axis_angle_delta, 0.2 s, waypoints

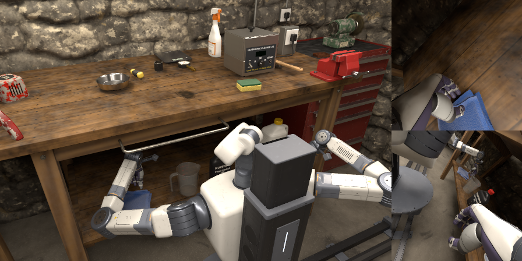R 198 -394 620, 0 -2 -100, 50 87 -1, 30, tips 15 24 125, 21 70 126, 4 69 125, -13 70 121, -28 72 109. L 588 256 498, -24 3 -97, -96 16 24, 25, tips 15 -27 124, 21 -67 125, 4 -67 125, -13 -68 121, -28 -70 109. Base. Camera -574 456 1477, 79 -35 -50, -41 -91 -2

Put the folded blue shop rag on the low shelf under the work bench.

right position: 0.0 0.0 0.0; gripper: 3.0; thumb: 0.0 0.0 0.0; index: 0.0 0.1 0.0; ring: 0.0 0.0 0.0; little: 0.0 0.0 0.0
left position: -0.1 1.4 1.0; rotation: -0.07 -0.09 -0.99 9.0; gripper: 2.5; thumb: 0.0 0.1 0.0; index: 0.0 0.0 0.0; middle: 0.0 0.0 0.0; ring: 0.0 -0.1 0.0; little: 0.0 -0.1 0.0
base: 0.0 0.0 0.0
